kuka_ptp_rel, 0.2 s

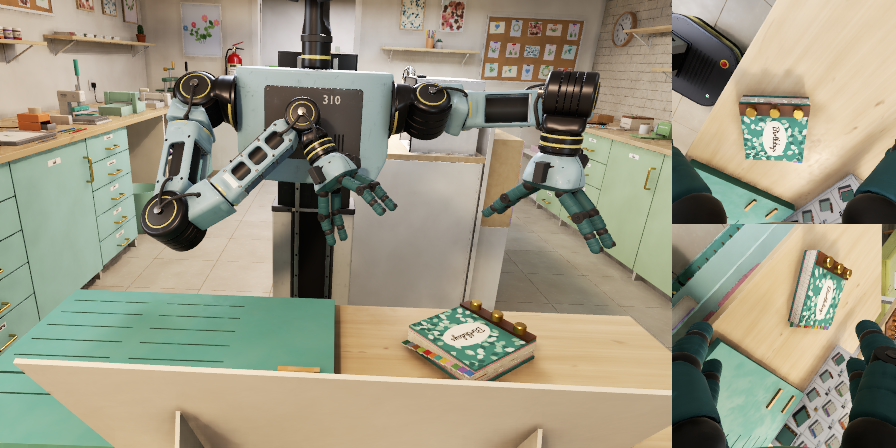R joints 41 7 -72 141 23 -106 44, 268 97 166, 39 50 -77, 47 61 64, 112, tips 19 -66 131, 19 66 131, -19 66 131, -19 -66 131. L joints 50 95 -40 122 -82 97 66, 361 389 190, 1 0 -100, 80 59 0, 112, tips 18 94 113, 19 -94 113, -19 -94 113, -19 93 114. Torso joints 683. Base. Camera 1062 39 441, -94 2 -33, 0 100 4

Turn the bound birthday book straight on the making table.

END
